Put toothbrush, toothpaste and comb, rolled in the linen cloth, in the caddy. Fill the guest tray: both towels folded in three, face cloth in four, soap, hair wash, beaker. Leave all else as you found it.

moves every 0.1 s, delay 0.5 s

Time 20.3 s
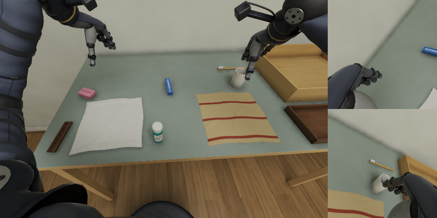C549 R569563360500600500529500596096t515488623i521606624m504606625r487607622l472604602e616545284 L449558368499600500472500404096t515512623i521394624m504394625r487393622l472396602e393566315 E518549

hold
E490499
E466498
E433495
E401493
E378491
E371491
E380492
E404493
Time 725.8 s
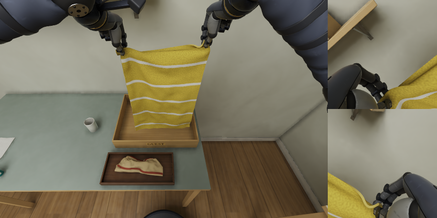C548 R534545364500598521498479598000t519544623i525554625m507551623r490543556l478542551e601546313 L467551363499598521502521402001t519459623i523441626m505444624r490457556l478458551e393526299 E500549

R500521499e500522500 L500521499e500522500
R500521499e500521500 L500521499e500521500
R501520499e500520500 L500520499e500520500
R501518500e500519500 L500518500e500519500
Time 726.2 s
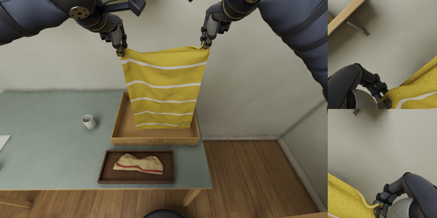C548 R534546364500598521498479598000t519544623i525555625m507551623r490543556l478542551e601546313 L467553363499598521502521402001t519459623i523441626m505444624r490457556l478458551e393527299 E500549

R500518500e500519500 L499518500e500519500
R500518500e500518500 L499518500e500519500
R500518499e500518500 L500518500e500519500
R500514499e499516501 L500515500e501517499
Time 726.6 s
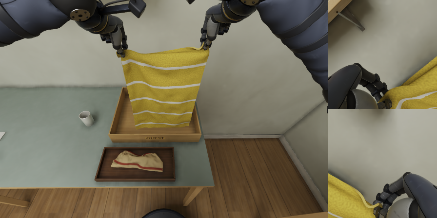C548 R534547364500598521498479598000t519544623i525555625m507551623r490543556l478542551e601546313 L467553363499598521502521402001t519459623i523441626m505444624r490457556l478458551e393527299 E500549

R500508500e498511501 L500508499e501511499
hold
hold
hold
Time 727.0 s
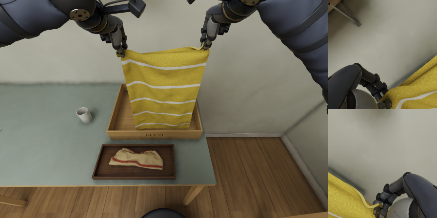C548 R534547364500598521498479598000t519544623i525555625m507551623r490543556l478542551e601546313 L467553363499598521502521402001t519459623i523441626m505444624r490457556l478458551e393527299 E500549

hold
hold
hold
hold
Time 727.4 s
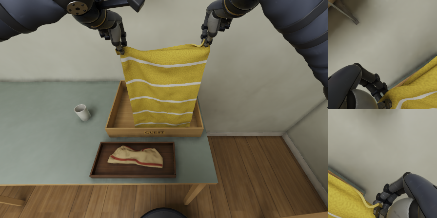C548 R534544364499598521498479598000t519544623i525555625m507551623r490543556l478542551e601545313 L467550363499598521502521402001t519459623i523441626m505444624r490457556l478458551e393526299 E500549

R501500497 L500500497
R501500494 L500500494
R501500491 L500501491
R502501490e507495495 L500503489
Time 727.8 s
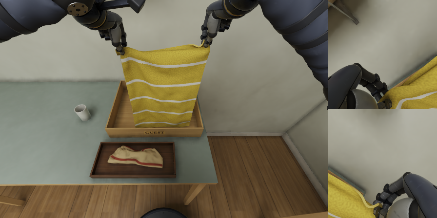C548 R534545364500598521498479598000t519544623i525555625m507551623r490543556l478542551e601545313 L467551363499598521502521402001t519459623i523441626m505444624r490457556l478458551e393526299 E500549

R502503491e508493494 L500504490500499500500
R502503493e506494495 L500504492
R501504497e504498497 L500504498
R500505503 L500505503500500500500
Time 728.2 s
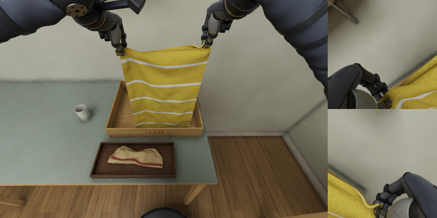C548 R534545362500598521498479598000t519544623i525555625m507551623r490543556l478542551e601545313 L467551361499598521502521402001t519459623i523441626m505444624r490457556l478458551e393526298 E500549

R500506509 L500506508
R500507512 L500507512
R500506512 L500506512
R500505511 L500505511
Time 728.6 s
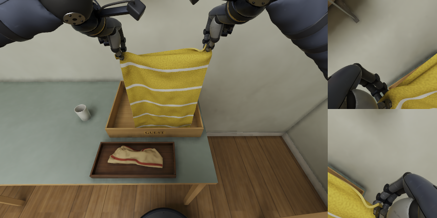C548 R534546359500598521498479598000t519544623i525555625m507551623r490543556l478542551e604543311 L467553358499598521503521402001t519459623i523441626m505444624r490457556l478458551e392527298 E500549

R500505510 L500504511
R501505510 L500504511
R501504511 L500504511
R501504511 L500505511
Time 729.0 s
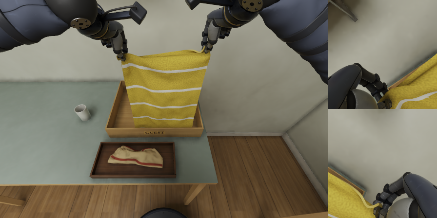C548 R534549364500598521498479598000t519544623i525555625m507551623r490543556l478542551e604545311 L467556362499598521503521402001t519459623i523441626m505444624r490457556l478458551e393528299 E500549

R500504511 L500505511
R500504510 L499504511
R500504510 L499504511
R500504510 L499505510
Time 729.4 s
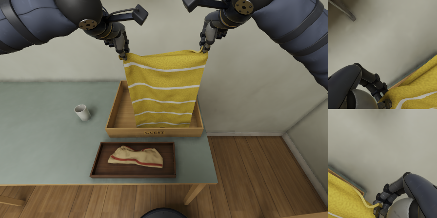C548 R534551369500598521498479598000t519544623i525555625m507551623r490543556l478542551e603546312 L467557367499598521503521402001t519459623i523441626m505444624r490457556l478458551e394530301 E500549

R500504510 L499504509
R501504508 L499503508
R501502505 L500502506
R501501503 L501501503
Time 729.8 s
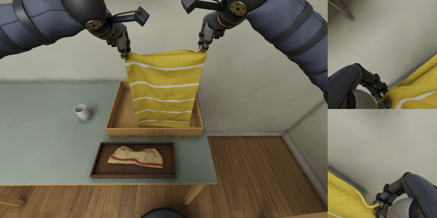C548 R534553373500598521498479598000t519544623i525554625m507551623r490543556l478542551e602548313 L467559372499598521503521402001t519459623i523441626m505444624r490457556l478458551e395531303 E500549

L500500501e500497499
hold
hold
R500499500
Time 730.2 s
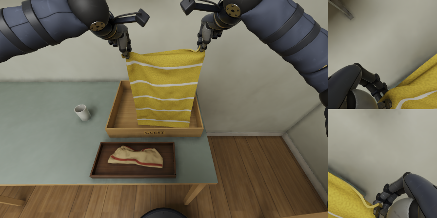C548 R534555377499598521498479598000t519544623i525554625m507551623r490543556l478542551e601549313 L467561376499598521503521402001t519459623i523441626m505444624r490457556l478458551e396532304 E500549

hold
hold
hold
hold
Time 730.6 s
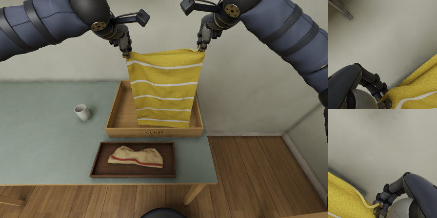C548 R534555377499598521498479598000t519544623i525554625m507551623r490543556l478542551e601549313 L467561376499598521503521402001t519459623i523441626m505444624r490457556l478458551e396531304 E500549

hold
hold
hold
hold
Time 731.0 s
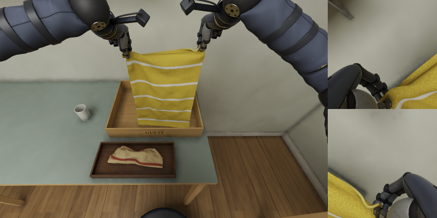C548 R534555377499598521498479598000t519544623i525554625m507551623r490543556l478542551e601549313 L467561376499598521503521402001t519459623i523441626m505444624r490457556l478458551e396531303 E500549

hold
hold
hold
hold
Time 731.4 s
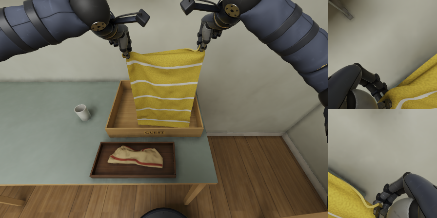C548 R534554377499598521498479598000t519544623i525554625m507551623r490543556l478542551e601549313 L467561376499598521503521402001t519459623i523441626m505444624r490457556l478458551e396531304 E500549

R501498498 L500498499
R501496497 L500497497
R500493494 L500494495
R499492492 L500492493
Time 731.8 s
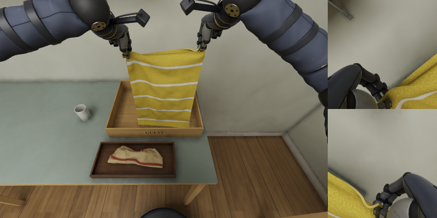C548 R534554377499598521498479598000t519544623i525554625m507551623r490543556l478542551e601549313 L467561376499598521503521402001t519459623i523441626m505444624r490457556l478458551e396531304 E500549

R499490490 L500491490
R500489489 L500491488
R501489488e502491498 L499491488
R501490488e504492497 L499491488
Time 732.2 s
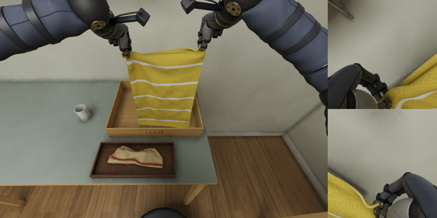C548 R534553376500598521498479598000t519544623i525554625m507551623r490543556l478542551e601548313 L467560375499598521503521402001t519459623i523441626m505444624r490457556l478458551e396531303 E500549

R501492487 L500493487
R500494487 L500494487
R500495487 L500495487
R501496486 L500496486
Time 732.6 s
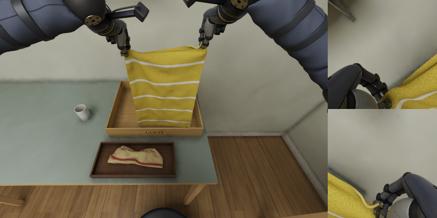C548 R534549372500598521498479598000t519544623i525555625m507551623r490543556l478542551e602545313 L467556371499598521503521402001t519459623i523441626m505444624r490457556l478458551e395529302 E500549

R501497485 L500497485
R501497485 L500497485
R500497484 L500497485
R500498485e506492495 L500498485e496495495
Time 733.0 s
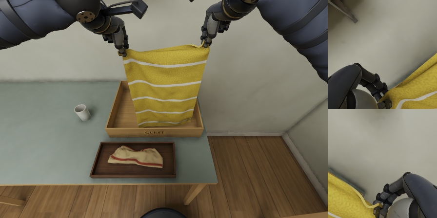C548 R534546366499598521498479598000t519544623i525555625m507551623r490543556l478542551e603543312 L467553365499598521503521402001t519459623i523441626m505444624r490457556l478458551e394528300 E500549

R500500488e506489494 L500500486
R500501490e506490494 L500502488
R500502492 L500503492
R500502495 L500502496
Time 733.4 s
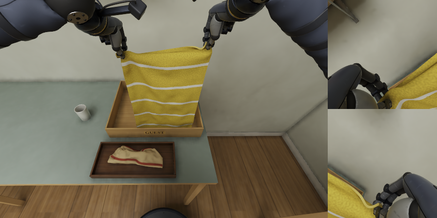C548 R535545360499598521498479598000t519544623i525555625m507551623r490543556l478542551e604543311 L467552359499598521503521402001t519459623i523441626m505444624r490457556l478458551e392527299 E500549

L500501498
hold
hold
hold
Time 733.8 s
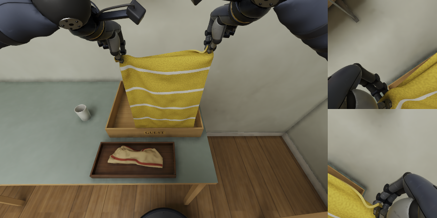C548 R535545355500598521498479598000t519544623i525555625m507551623r490543556l478542551e607539309 L467553354499598521503521402001t519459623i523441626m505444624r490457556l478458551e391526297 E500549

hold
R500501500 L500501501
R500502501 L500502502
R500504502 L500504503
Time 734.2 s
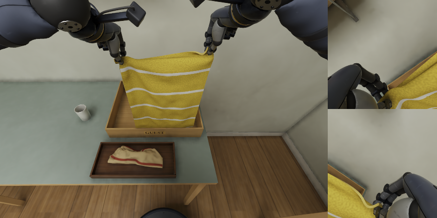C548 R535546355500598521498479598000t519544623i525555625m507551623r490543556l478542551e607540308 L467553353499598521503521402001t519459623i523441626m505444624r490457556l478458551e391526297 E500549

R501506504 L499505504
R500506506 L499506506
R500506507 L499506507
R500505508 L500506508
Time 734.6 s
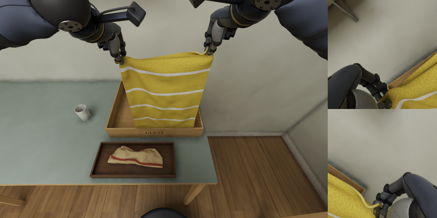C548 R535546355499598521498479598000t519544623i525555625m507551623r490543556l478542551e607540309 L467554354499598521503521402001t519459623i523441626m505444624r490457556l478458551e391526297 E500549

R500505509 L500506509
R500504509 L500505510
R500504509 L500504510
R500504510 L500504509
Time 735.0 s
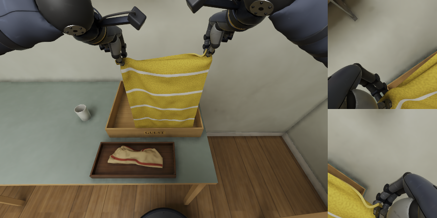C548 R534549357500598521498479598000t519544623i525555625m507551623r490543556l478542551e607542309 L467556356499598521503521402001t519459623i523441626m505444624r490457556l478458551e391528298 E500549

R500505510 L499504509
R500505509 L499505509
R501505509 L499505509
R501505509 L500505508
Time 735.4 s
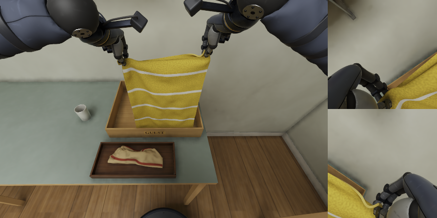C548 R534551361500598521498479598000t519544623i525555625m507551623r490543556l478542551e606543309 L467558360499598521503521402001t519459623i523441626m505444624r490457556l478458551e392530299 E500549

R500504508 L500505508
R500504508 L500505509
R501505509 L499505509
R501505508 L499504508
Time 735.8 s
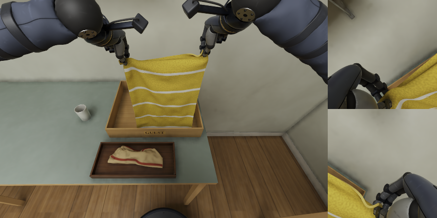C548 R534553366500598521498479598000t519544623i525555625m507551623r490543556l478542551e606545310 L467561365499598521503521402001t519459623i523441626m505444624r490457556l478458551e393531300 E500549

R500504507 L500503507e501500501
R500503505 L500503504e501498500
R500502503 L500501502
L499500501
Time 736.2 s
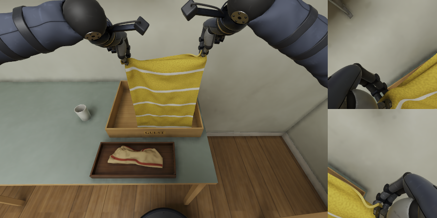C548 R534555369500598521498479598000t519544623i525555625m507551623r490543556l478542551e605546311 L467563368499598521503521402001t519459623i523441626m505444624r490457556l478458551e393532301 E500549

hold
hold
hold
hold
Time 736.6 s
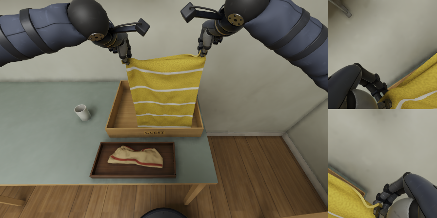C548 R534557372499598521498479598000t519544623i525555625m507551623r490543556l478542551e604547311 L467564371499598521503521402001t519459623i523441626m505444624r490457556l478458551e394532302 E500549

hold
hold
hold
hold
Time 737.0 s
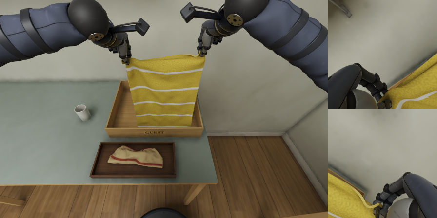C548 R534557372500598521498479598000t519544623i525555625m507551623r490543556l478542551e604547311 L467564371499598521503521402001t519459623i523441626m505444624r490457556l478458551e394532302 E500549

hold
hold
hold
hold
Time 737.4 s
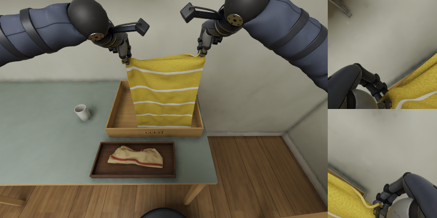C548 R534557372499598521498479598000t519544623i525555625m507551623r490543556l478542551e604547311 L467564371499598521503521402001t519459623i523441626m505444624r490457556l478458551e394532302 E500549

hold
hold
hold
hold
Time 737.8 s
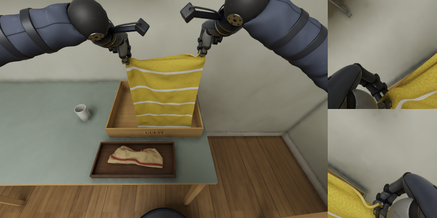C548 R534557372499598521498479598000t519544623i525555625m507551623r490543556l478542551e604547311 L467564371499598521503521402001t519459623i523441626m505444624r490457556l478458551e394532302 E500549

hold
hold
hold
hold
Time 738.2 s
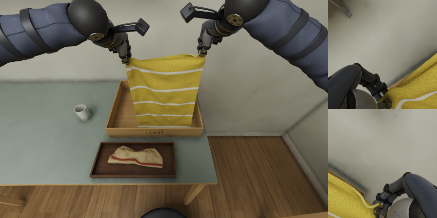C548 R534557372499598521498479598000t519544623i525555625m507551623r490543556l478542551e604547311 L467564371499598521503521402001t519459623i523441626m505444624r490457556l478458551e394532302 E500549

hold
hold
hold
hold
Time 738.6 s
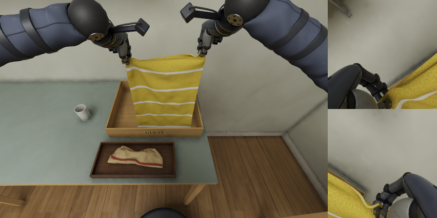C548 R534557372499598521498479598000t519544623i525555625m507551623r490543556l478542551e604547311 L467564371499598521503521402001t519459623i523441626m505444624r490457556l478458551e394532302 E500549

R500501501 L500502502
R500503504 L500504504
R500507507 L500506507
R500509510 L500508510
R500511512 L500511513
R501512514 L500513515
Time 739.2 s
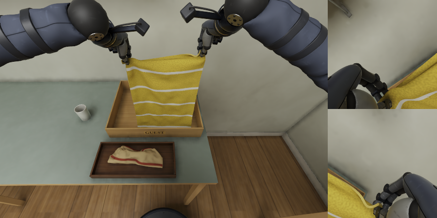C548 R534557372499598521498479598000t519544623i525555625m507551623r490543556l478542551e604547311 L467564371499598521503521402001t519459623i523441626m505444624r490457556l478458551e394532302 E500549

R500513515 L500514515
R500514515 L500514515
R500514514e497503502 L500513514
R501513514 L500512514
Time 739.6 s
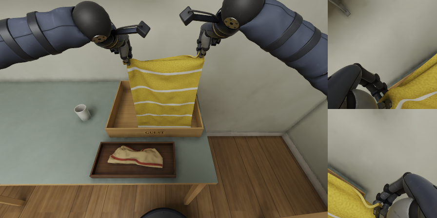C548 R534560375500598521498479598000t519544623i525555625m507551623r490543556l478542551e603549312 L467567375499598521503521402001t519459623i523441626m505444624r490457556l478458551e395534304 E500549

R500512514 L500513514
R500513514 L500513514
R500513515 L499513514e505504504
R500514514 L499513514
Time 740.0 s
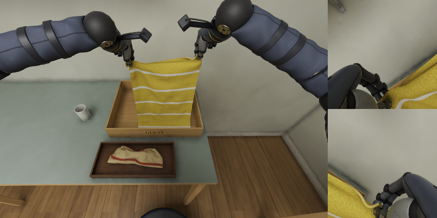C548 R534566382500598520498480598000t519544623i525554625m507551623r490543556l478542551e602551313 L467573381499598521503521402001t519459623i523441626m505444624r490457556l478458551e398538306 E500549

R500512512 L499511513
R501509510 L500509510
R501506508 L500507507
R500504505 L500504505
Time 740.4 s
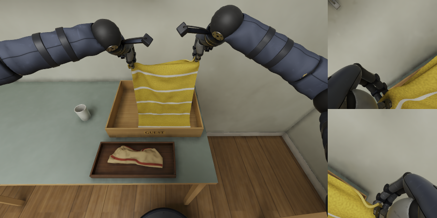C548 R534571388500598520498480598000t519544623i525554625m507551623r490543556l478542551e600554314 L467579387499598521503521402001t519459623i523441626m505444624r490457556l478458551e400540308 E500549

R500502503 L500501503
L499500501
hold
hold
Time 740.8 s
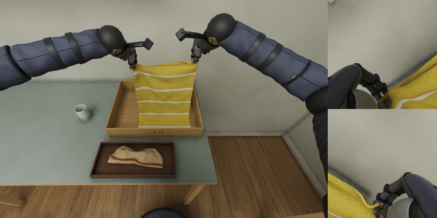C548 R534576394500598520498480598000t519544623i525554625m507551623r490543556l478542551e598556315 L466584393499598521503521402001t519459623i523441626m505444624r490457556l478458551e402543310 E500549

hold
hold
hold
hold
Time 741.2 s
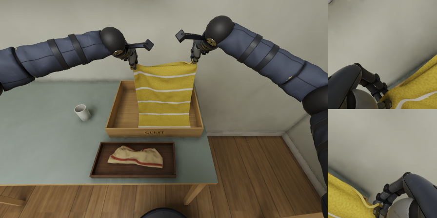C548 R534577395500598521498479598000t519544623i525554625m507551623r490543556l478542551e598556315 L466584394499598521503521402001t519459623i523441626m505444624r490457556l478458551e402543310 E500549

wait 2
R500502498 L500502499
R500505498 L500505498
R500509497 L500509497
R500511496 L500511495
R501514494 L500513493
R501515492 L500514492
R500514489 L499515490
R499514488 L499514488e495503497
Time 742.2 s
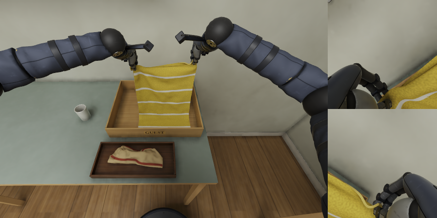C548 R534579394500598521498479598000t519544623i525554625m507551623r490543556l478542551e598557315 L466586393499598521503521402001t519459623i523441626m505444624r490457556l478458551e402544310 E500549

R500513487 L500512487
R501512486 L500511486
R501512485 L499513484
R501511484 L499513484
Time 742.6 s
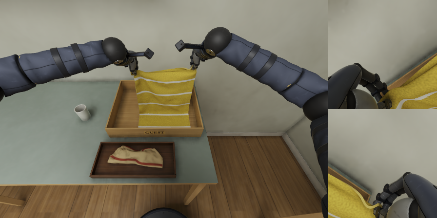C548 R534585391499598521498479598000t519544623i525554625m507551623r490543556l478542551e600561313 L467592390499598521503521402001t519459623i523441626m505444624r490457556l478458551e400547309 E500549

R501511484e508502494 L500512484
R500511484 L500512484
R500512484 L500512484
R500514484 L500511485
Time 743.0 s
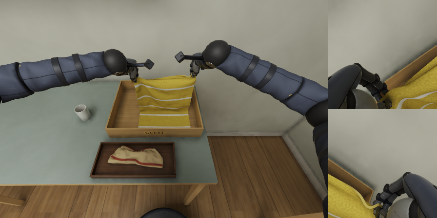C548 R534591386499598521498479598000t519544623i525554625m507551623r490543556l478542551e603564310 L466598385499598521503521402001t519459623i523441626m505444624r490457556l478458551e397549307 E500549

R500514485 L500512486
R500513485 L500513485e496503497
R500513484 L500513484
R500512483 L500512483
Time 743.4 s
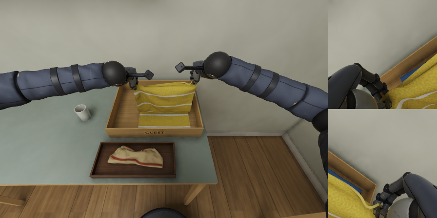C548 R534595379499598521498479598000t519544623i525554625m507551623r490543556l478542551e607566308 L467603378499598521503521402001t519459623i523441626m505444624r490457556l478458551e395552305 E500549

R500513483 L500512483
R500514483e505505493 L499512484
R500514484e505502494 L500514485
R501514485e504504494 L501514486
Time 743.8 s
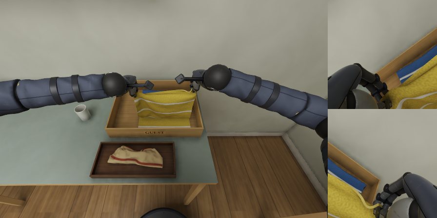C548 R534601372500598521498479598000t519544623i525554625m507551623r490543556l478542551e609569305 L467608371499598521503521402001t519459623i523441626m505444624r490457556l478458551e393554304 E500549

R501515487 L501515487
R501515489 L500515489
R501514492 L500516491
R501515495 L500515494
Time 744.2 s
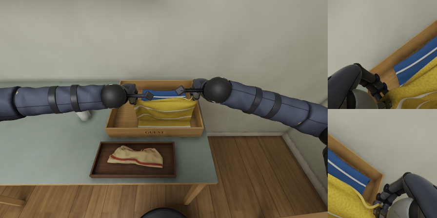C548 R534607365499598521498479598000t519544623i525554625m507551623r490543556l478542551e611572302 L467614364499598521503521402001t519459623i523441626m505444624r490457556l478458551e392557302 E500549

R500516499 L500517498
R500518503 L500518502
R500517506 L500518505
R499516507 L500516508
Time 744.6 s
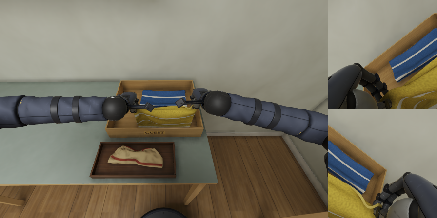C548 R534613360500598521498479598000t519544623i525554625m507551623r490543556l478542551e612574300 L467620359499598521503521402001t519459623i523441626m505444624r490457556l478458551e391560302 E500549

R500515509 L500515510e505505503
R501514510 L499515511e504503503
R501514511 L500514512
R500513513 L500514513
